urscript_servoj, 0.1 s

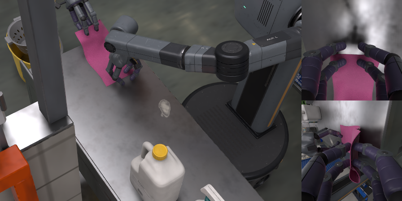R joints 54 75 -73 64 -38 88 -113, 582 -429 929, 0 81 -59, 0 -59 -81, 0, tips 22 -8 177, 22 12 176, -22 10 177, -22 -10 176. L joints 92 -6 -111 60 -78 75 64, 565 -202 860, 0 4 -100, 100 1 0, 25, tips 22 22 176, 22 -22 176, -22 -22 176, -22 22 176. Torso joints 634. Camera 1271 787 2453, -37 -43 -82, -82 58 7
servoj([0.9410, 1.3029, -1.2732, 1.1167, -0.6621, 1.5310, -1.9732]) # right
rq_move(255) # right
set_thumb([0.022, -0.008, 0.177]) # right
set_index([0.022, 0.012, 0.176]) # right
set_middle([-0.022, 0.010, 0.177]) # right
set_ring([-0.022, -0.010, 0.176]) # right
servoj([1.6026, -0.0980, -1.9338, 1.0488, -1.3682, 1.3035, 1.1192]) # left
rq_move(212) # left
set_thumb([0.022, 0.022, 0.176]) # left
set_index([0.022, -0.022, 0.176]) # left
set_middle([-0.022, -0.022, 0.176]) # left
set_ring([-0.022, 0.022, 0.176]) # left
set_torso([0.634])

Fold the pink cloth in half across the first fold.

servoj([0.9972, 1.3603, -1.2626, 1.2621, -0.8011, 1.4580, -1.8492]) # right
set_thumb([0.022, 0.020, 0.161]) # right
set_index([0.022, -0.024, 0.155]) # right
set_middle([-0.022, -0.028, 0.154]) # right
set_ring([-0.022, 0.027, 0.154]) # right
servoj([1.6411, -0.0654, -1.9176, 1.1006, -1.3605, 1.3296, 1.1330]) # left
rq_move(201) # left
set_thumb([0.022, 0.026, 0.176]) # left
set_index([0.022, -0.026, 0.176]) # left
set_middle([-0.022, -0.029, 0.176]) # left
set_ring([-0.022, 0.029, 0.176]) # left
